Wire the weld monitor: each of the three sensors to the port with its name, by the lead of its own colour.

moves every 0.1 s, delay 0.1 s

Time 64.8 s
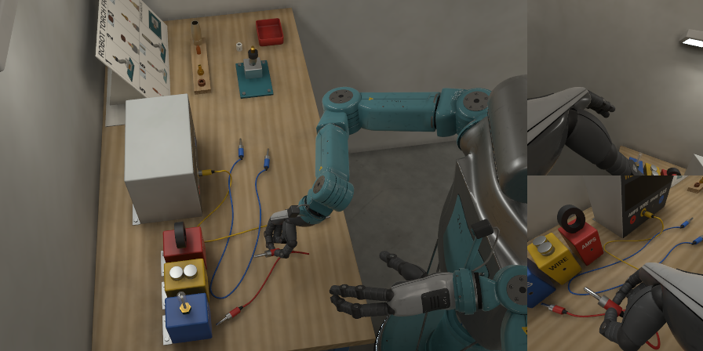C554 R499784408471573438452546575003t519534606i518557608m507545563e543752487 L535699352434548558573522565096t515512623i521394624m504394625e594722280

R471513521499518482500t502519489
R470514521499516482500
R467517517498514484500
R464518512498511487500
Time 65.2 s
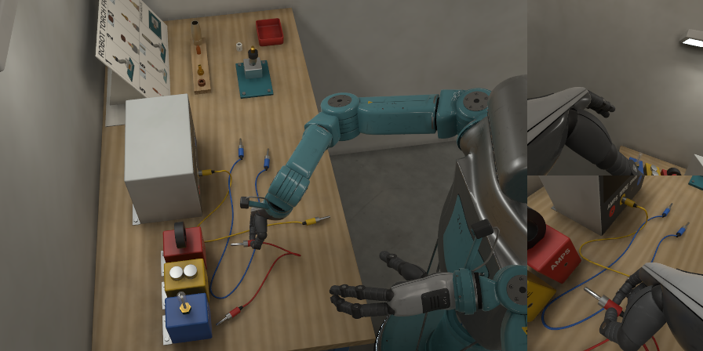C554 R487790417476579443486555582002t519534606i518557608m507545563e542752483 L535699352434548558573522565096t515512623i521394624m504394625e594722280

R469515506499506493500
R478511501
R488505499
hold
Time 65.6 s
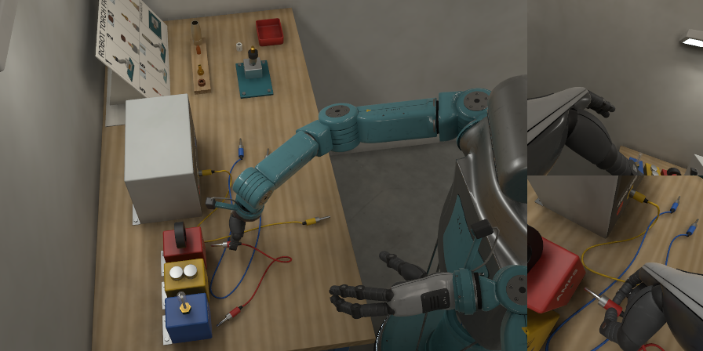C554 R476796419480580443498557582002t519534606i518557608m507545563e540751473 L535699352434548558573522565096t515512623i521394624m504394625e594722280

R499500500
hold
hold
R499500500500498501500
R498500500500496502500
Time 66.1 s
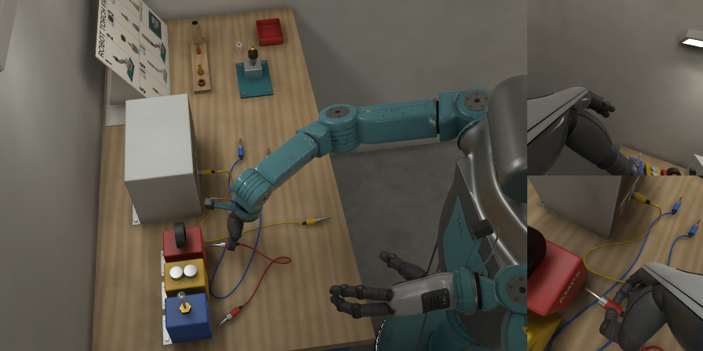C554 R475796419479580444497557582002t519534606i518557608m507545563e540751473 L535699352434548558573522565096t515512623i521394624m504394625e594722280

R498500500500495503500e500498505
R497501500500494503500
R496500500499494504500
R495500500499495504500
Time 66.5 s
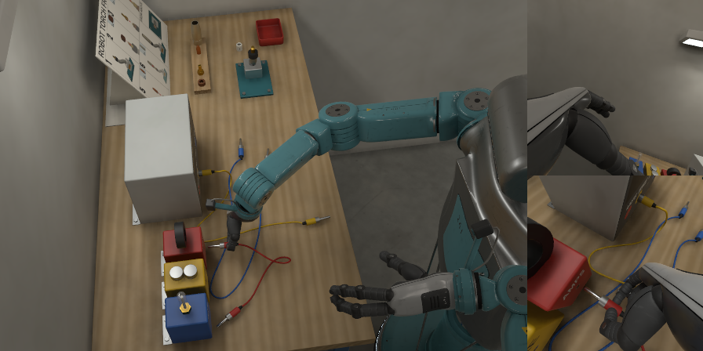C554 R474796419480579442489557582002t519534606i518557608m507545563e540751474 L535699352434548558573522565096t515512623i521394624m504394625e594722280

R494500499
R493500499
R492500499
R491500499
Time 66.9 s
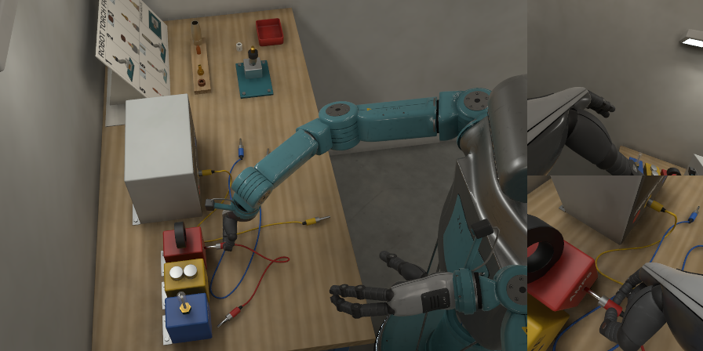C554 R472796419480578441484557580002t519534606i518557608m507545563e540751474 L535699352434548558573522565096t515512623i521394624m504394625e594722280

R492500499
R493500499
hold
hold
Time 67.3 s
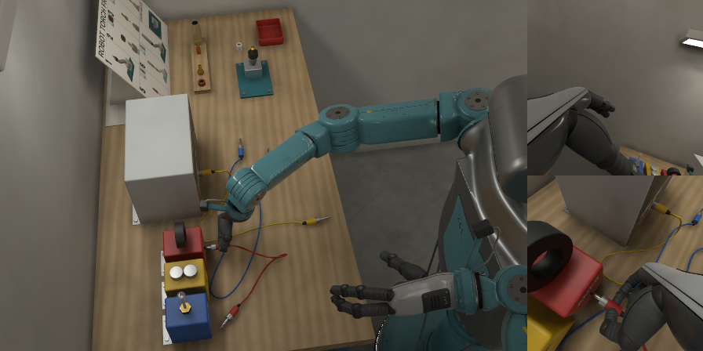C554 R469796418480578441484557580002t519534606i518557608m507545563e540750471 L536699352434548558573522565096t515512623i521394624m504394625e594722280

hold
hold
hold
Rt501518489i504482487
